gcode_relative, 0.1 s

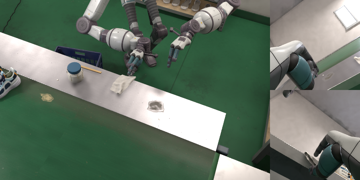R 740 -403 801, 62 -65 -43, 31 -31 90, 20, tips 21 30 154, 22 86 155, 9 54 93. L 856 -226 928, 50 -52 -69, -48 50 -72, 0, tips 30 -55 100, 26 -59 153, 8 -54 93. Camera 1678 -797 1997, -55 25 -80, 37 93 4

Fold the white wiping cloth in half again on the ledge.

T1 G91 G1 X1.0 Y-1.5 Z-1.0 A0.0 B0.0 C0.0 S28.8
T1 M100 (thumb) -0.4 -1.7 0.0
T1 M100 (index) -0.5 1.9 0.0
